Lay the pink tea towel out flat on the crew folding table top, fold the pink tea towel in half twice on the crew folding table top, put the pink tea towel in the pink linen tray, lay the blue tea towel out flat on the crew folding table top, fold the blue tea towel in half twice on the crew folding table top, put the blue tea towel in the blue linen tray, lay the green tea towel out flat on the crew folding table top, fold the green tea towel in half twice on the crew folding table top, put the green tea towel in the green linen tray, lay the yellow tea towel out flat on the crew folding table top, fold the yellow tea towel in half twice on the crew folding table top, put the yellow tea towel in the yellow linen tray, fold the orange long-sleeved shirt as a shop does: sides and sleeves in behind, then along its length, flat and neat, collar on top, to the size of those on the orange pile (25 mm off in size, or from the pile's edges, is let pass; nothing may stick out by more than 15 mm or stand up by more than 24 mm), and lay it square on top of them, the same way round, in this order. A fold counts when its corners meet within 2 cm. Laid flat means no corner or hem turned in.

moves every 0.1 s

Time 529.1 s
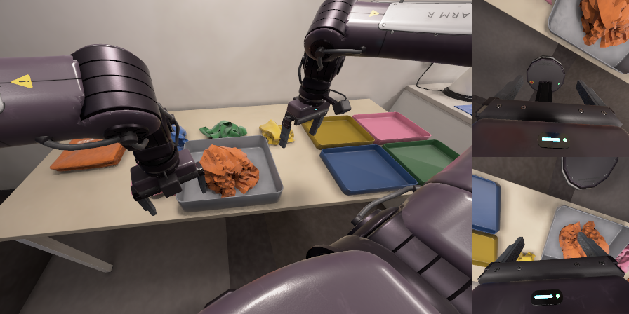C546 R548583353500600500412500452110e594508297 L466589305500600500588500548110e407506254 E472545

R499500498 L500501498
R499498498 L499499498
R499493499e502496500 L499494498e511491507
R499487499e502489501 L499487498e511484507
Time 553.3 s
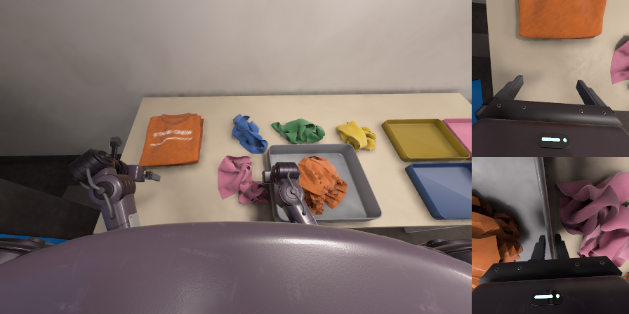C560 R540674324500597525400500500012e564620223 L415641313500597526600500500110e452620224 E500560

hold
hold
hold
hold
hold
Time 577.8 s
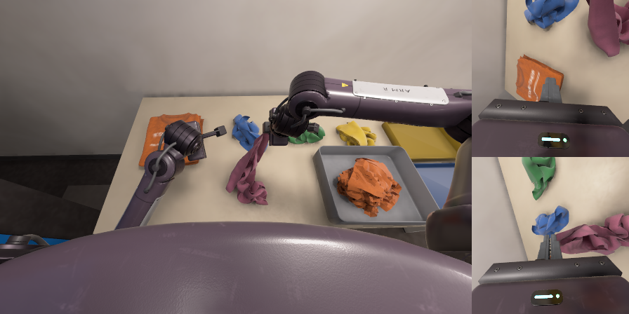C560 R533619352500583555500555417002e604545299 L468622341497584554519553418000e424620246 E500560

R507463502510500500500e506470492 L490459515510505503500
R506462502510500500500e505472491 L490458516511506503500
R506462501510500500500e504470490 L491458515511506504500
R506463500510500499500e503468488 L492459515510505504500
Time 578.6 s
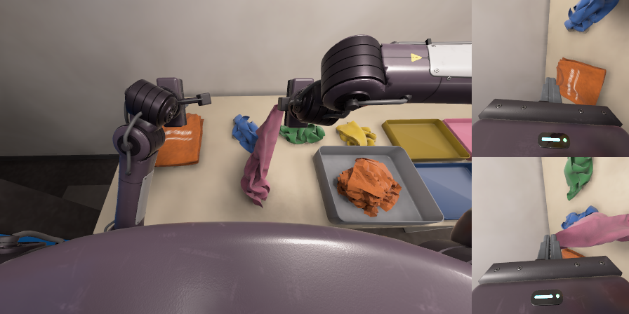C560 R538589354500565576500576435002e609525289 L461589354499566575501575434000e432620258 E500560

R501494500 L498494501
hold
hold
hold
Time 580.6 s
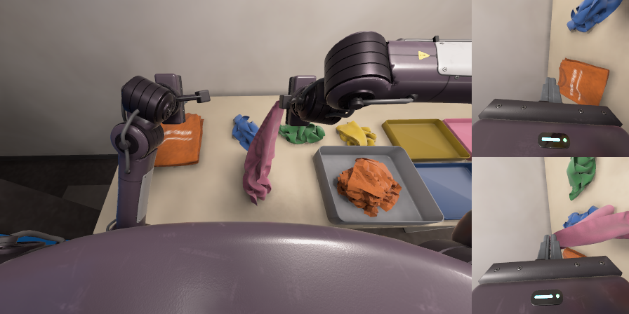C560 R538587354500564577500577436002e609524289 L461587354500565576501576435000e432619259 E500560

hold
hold
hold
hold
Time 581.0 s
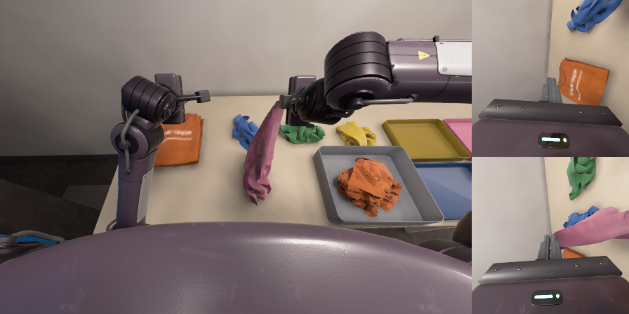C560 R538587354500564577500577436002e609524289 L461587354500565576501576435000e432619259 E500560

hold
hold
hold
hold
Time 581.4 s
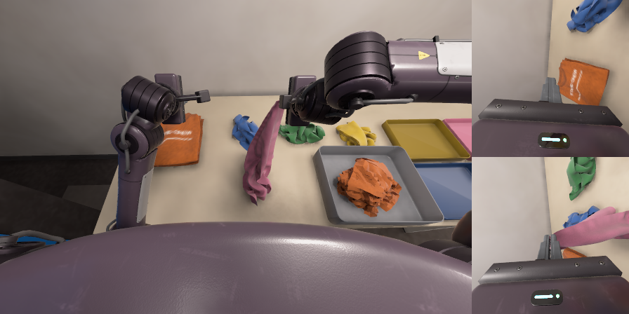C560 R538587354500564577500577436002e609524289 L461587354500565576501576435000e432619259 E500560

hold
hold
hold
hold
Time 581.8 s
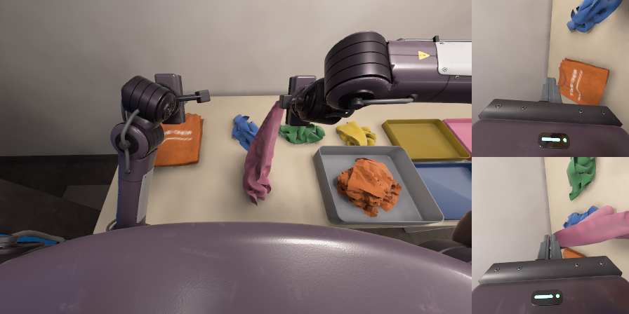C560 R538587354500564577500577436002e609524289 L461587354500565576501576435000e432619259 E500560

hold
hold
hold
hold
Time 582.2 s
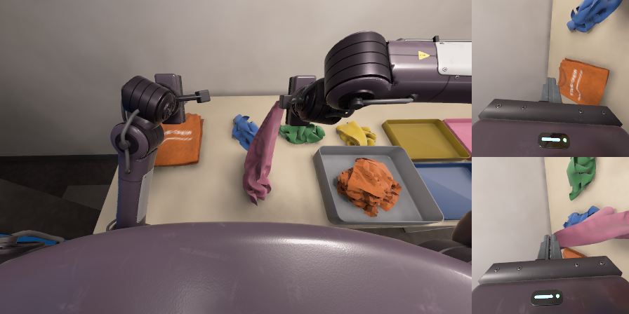C560 R538587354500564577500577436002e609524289 L461587354500565576501576435000e432619259 E500560

hold
hold
hold
hold
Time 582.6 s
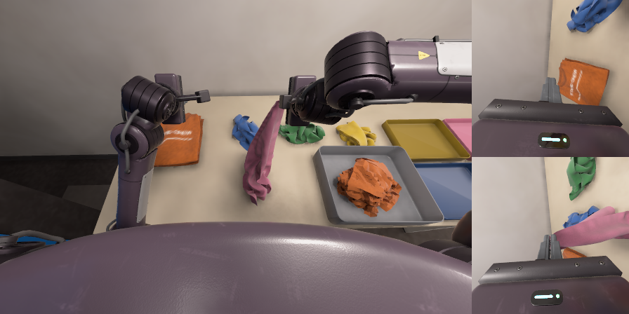C560 R538587354500564577500577436002e609524289 L461587354500565576501576435000e432619259 E500560

hold
hold
hold
hold
hold
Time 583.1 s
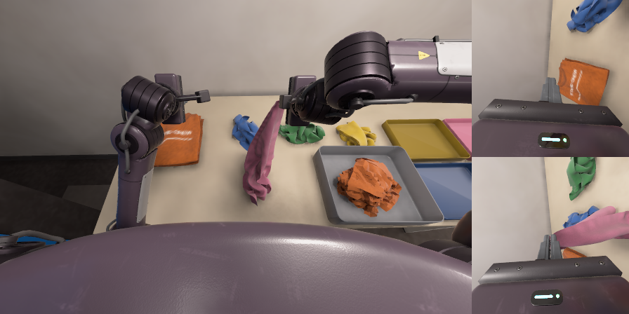C560 R538587354500564577500577436002e609524289 L461587354500565576501576435000e432619259 E500560

hold
hold
hold
hold
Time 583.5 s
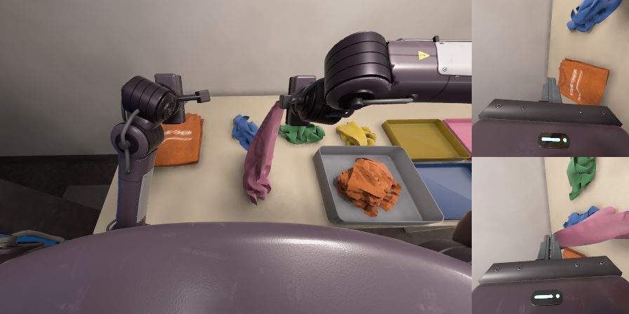C560 R538587354500564577500577436002e609524289 L461587354500565576501576435000e432619259 E500560

hold
hold
hold
hold
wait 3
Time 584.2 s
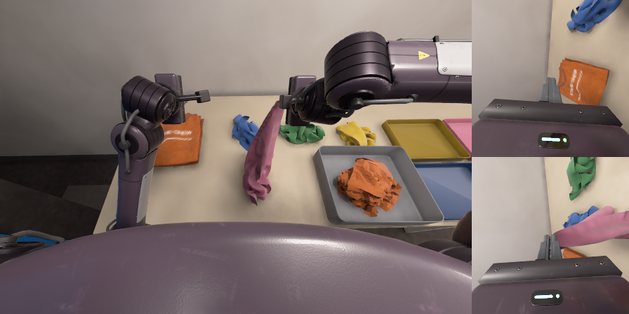C560 R538587354500564577500577436002e609524289 L461587354500565576501576435000e432619259 E500560

R498495499502500500500
R496487499503500500500e494486499
R492476499505501500500e488472496
R488466499507500500500e483463493
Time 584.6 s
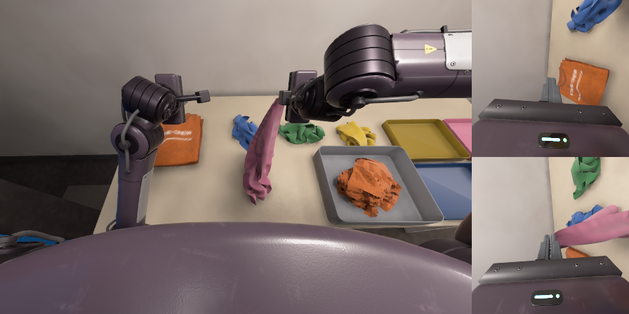C560 R537581354500561579500579439002e606518288 L461587354500565576501576435000e432619259 E500560

R487460499508500499500e482459488
R487457500508500500500e482460484
R488456500508501500500e484466483
R488455501509501500500e484469482
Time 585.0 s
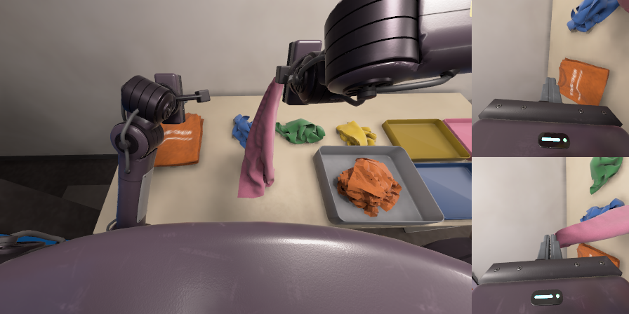C560 R532562354500551586500586449002e599502282 L461587354500565576501576435000e432619260 E500560

R488455500509500500500e485472480
R488455499509500500500e489478483
R488456499509500500500e491485487
R489461499508500500500e493489490
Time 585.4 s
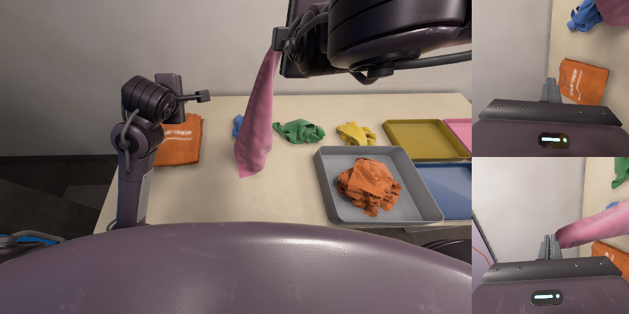C560 R526543355500540592500592460002e593492275 L461587355500565576501576435000e432619260 E500560

R492472499506500500500
R495483499504500500500
R498493499
R500498499
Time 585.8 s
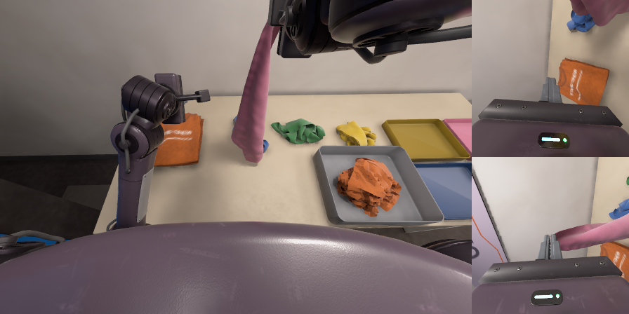C560 R524534355500534594500594466002e592490273 L461587355500565576501576435000e432619260 E500560

hold
hold
hold
E499497
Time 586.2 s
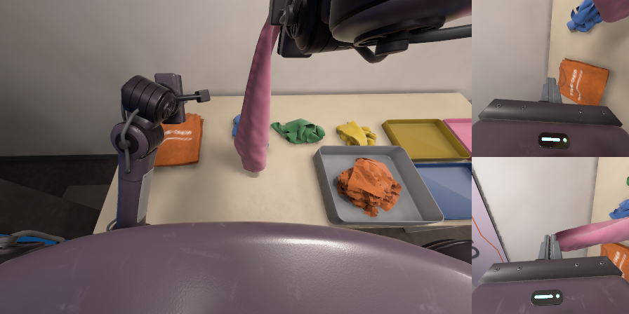C560 R524534355500534594500594466002e592490273 L461587355500565576501576435000e432619260 E500560

E499483
E500465
E500457
E500468
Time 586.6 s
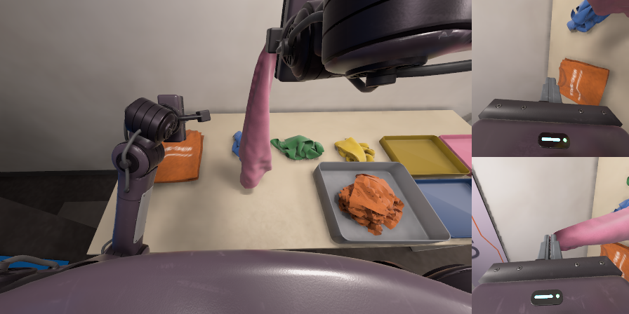C555 R524535353500534594500594466002e592491271 L461588353499565576501576435000e432621258 E500555

hold
hold
hold
hold
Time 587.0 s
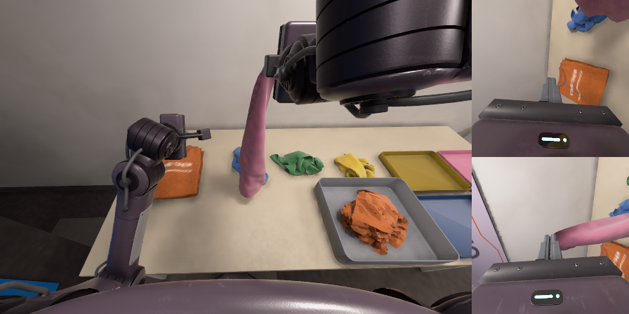C550 R524536352500534594500594466002e592492270 L461589351499565576501576435000e432622256 E500550

hold
hold
hold
hold
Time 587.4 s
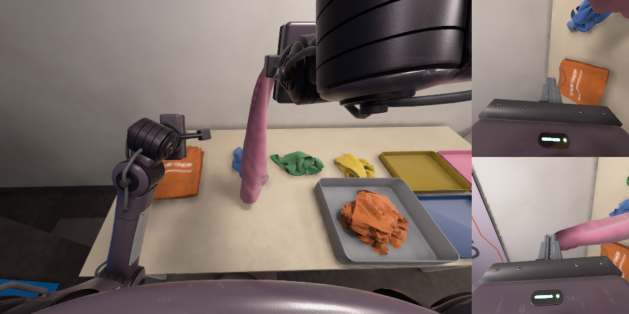C550 R524536352500534594500594466002e592492270 L461589351499565576501576435000e432622256 E500550

hold
hold
hold
hold
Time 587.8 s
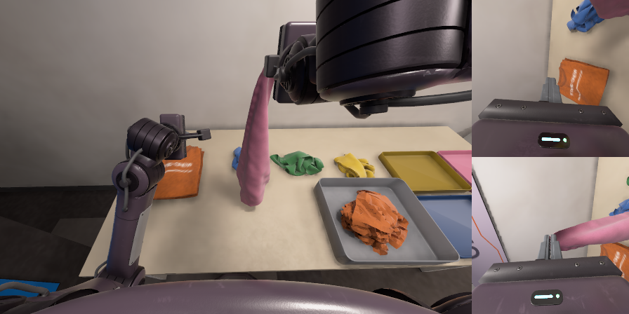C550 R524536352500534594500594466002e592492270 L461589351499565576501576435000e432622256 E500550

hold
hold
hold
hold
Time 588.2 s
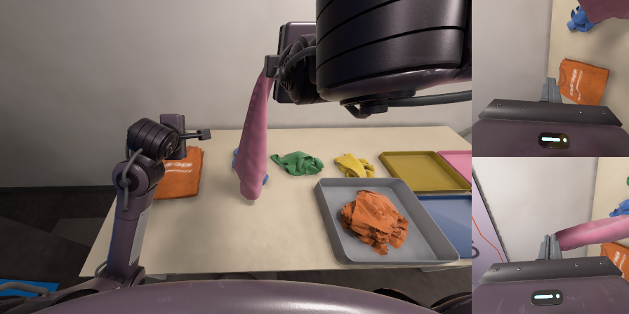C550 R524536352500534594500594466002e592492270 L461589351499565576501576435000e432622256 E500550

hold
hold
hold
hold
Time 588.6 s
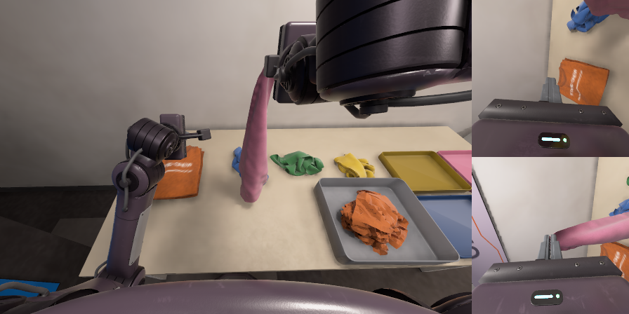C550 R524536352500534594500594466002e592492270 L461589351499565576501576435000e432622256 E500550

hold
hold
hold
hold
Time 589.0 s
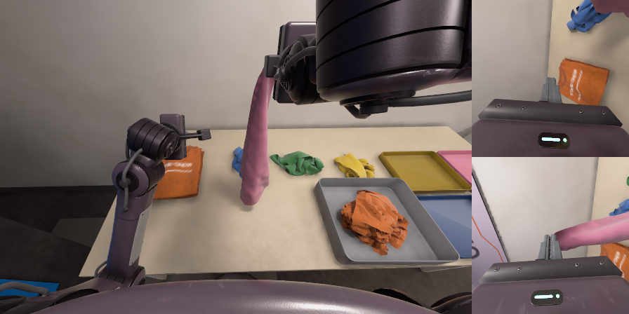C550 R524536352500534594500594466002e592492270 L461589351499565576501576435000e432622256 E500550

hold
hold
hold
hold
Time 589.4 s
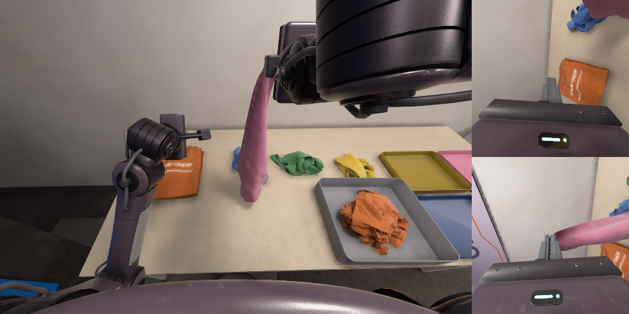C550 R524536352500534594500594466002e592492270 L461589351499565576501576435000e432622256 E500550

hold
hold
hold
hold
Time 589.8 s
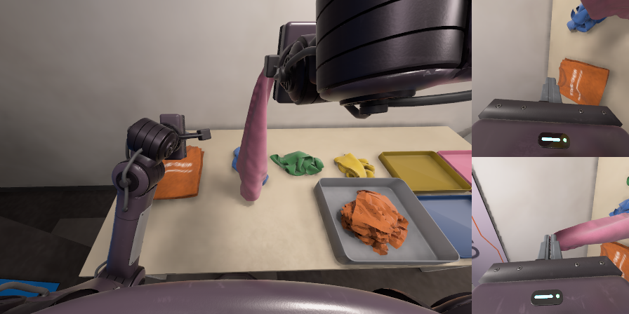C550 R524536352500534594500594466002e592492270 L461589351499565576501576435000e432622256 E500550

hold
hold
hold
hold
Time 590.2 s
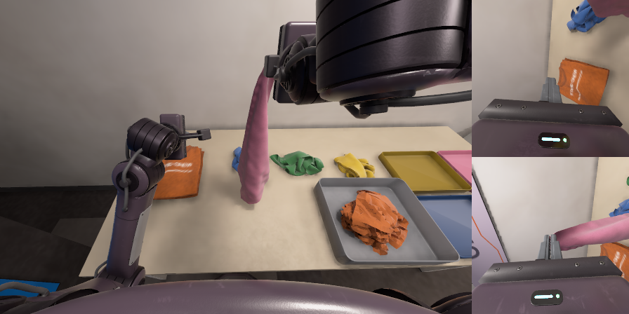C550 R524536352500534594500594466002e592492270 L461589351499565576501576435000e432622256 E500550

hold
hold
hold
hold
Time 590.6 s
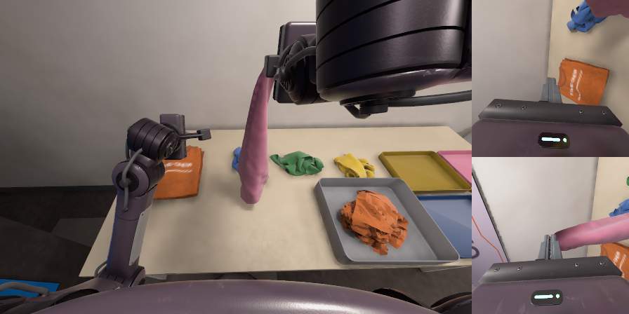C550 R524536352500534594500594466002e592492270 L461589351499565576501576435000e432622256 E500550

hold
hold
hold
hold
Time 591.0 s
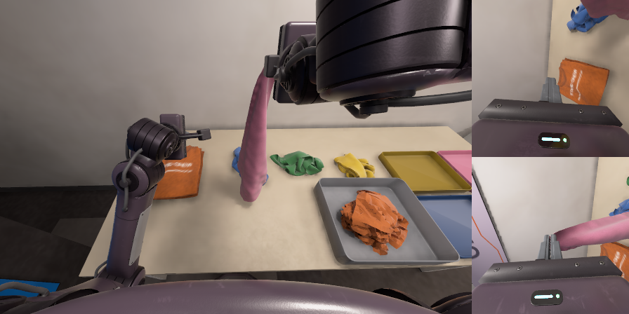C550 R524536352500534594500594466002e592492270 L461589351499565576501576435000e432622256 E500550

hold
hold
hold
hold
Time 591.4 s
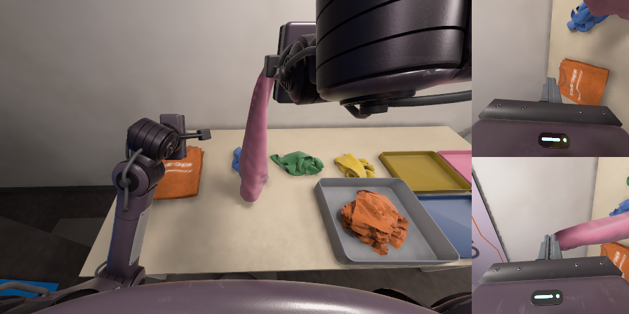C550 R524536352500534594500594466002e592492270 L461589351499565576501576435000e432622256 E500550

hold
hold
hold
hold
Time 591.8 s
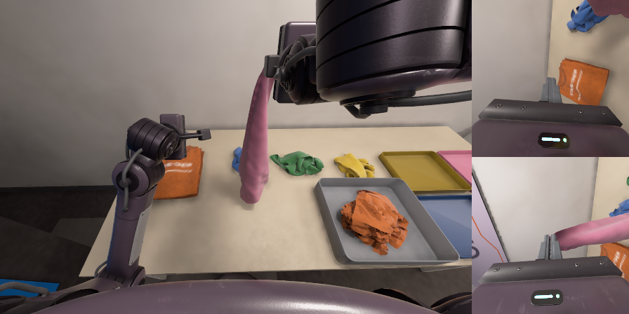C550 R524536352500534594500594466002e592492270 L461589351499565576501576435000e432622256 E500550

hold
hold
hold
hold
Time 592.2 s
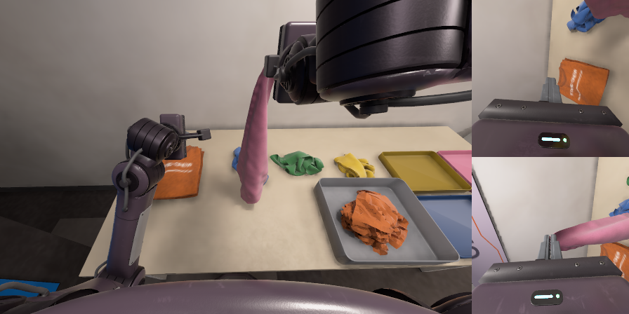C550 R524536352500534594500594466002e592492270 L461589351499565576501576435000e432622256 E500550

hold
hold
hold
hold
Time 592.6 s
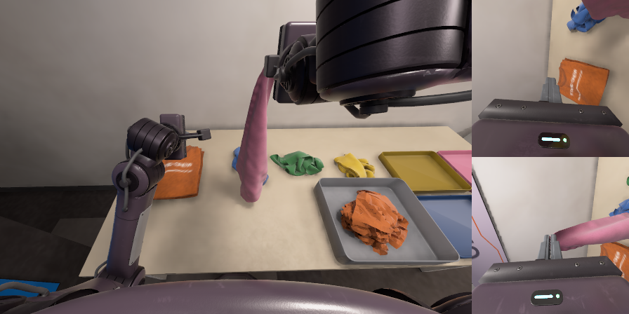C550 R524536352500534594500594466002e592492270 L461589351499565576501576435000e432622256 E500550

hold
hold
hold
hold
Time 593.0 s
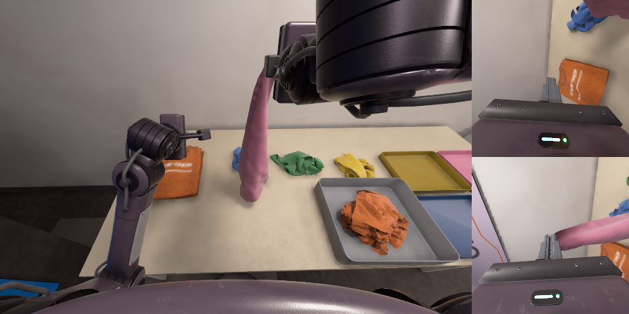C550 R524536352500534594500594466002e592492270 L461589351499565576501576435000e432622256 E500550

hold
hold
hold
hold
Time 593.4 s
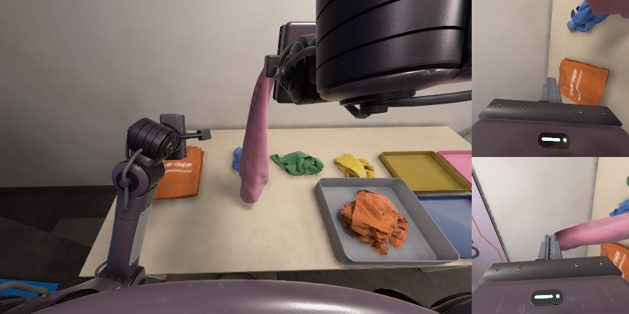C550 R524536352500534594500594466002e592492270 L461589351499565576501576435000e432622256 E500550

hold
hold
hold
hold
hold
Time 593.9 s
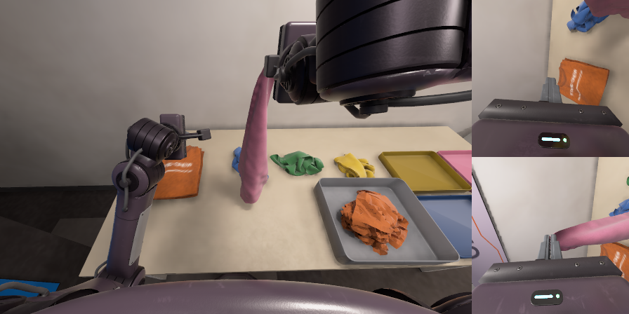C550 R524536352500534594500594466002e592492270 L461589351499565576501576435000e432622256 E500550

hold
hold
hold
hold
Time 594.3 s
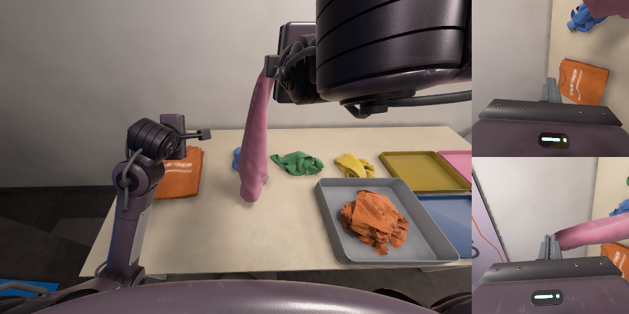C550 R524536352500534594500594466002e592492270 L461589351499565576501576435000e432622256 E500550

hold
hold
hold
hold
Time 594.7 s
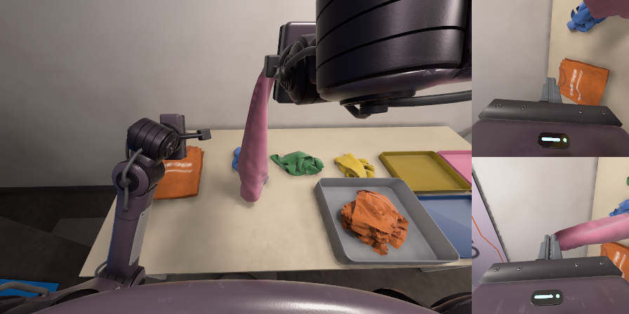C550 R524536352500534594500594466002e592492270 L461589351499565576501576435000e432622256 E500550

hold
hold
hold
hold
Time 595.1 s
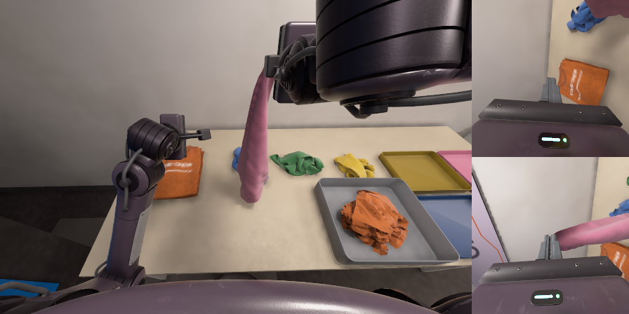C550 R524536352500534594500594466002e592492270 L461589351499565576501576435000e432622256 E500550

hold
hold
hold
hold
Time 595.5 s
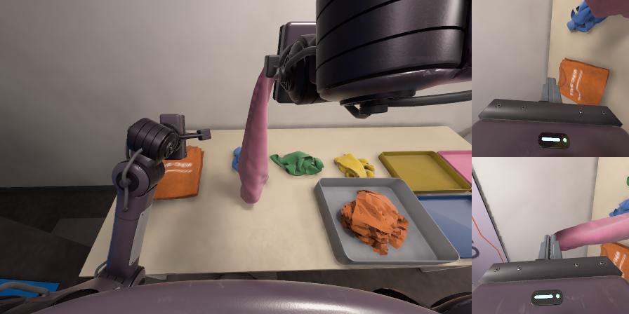C550 R524536352500534594500594466002e592492270 L461589351499565576501576435000e432622256 E500550

hold
hold
hold
hold
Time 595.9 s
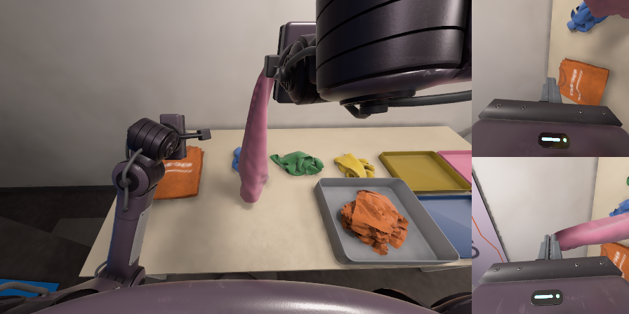C550 R524536352500534594500594466002e592492270 L461589351499565576501576435000e432622256 E500550

hold
hold
hold
hold
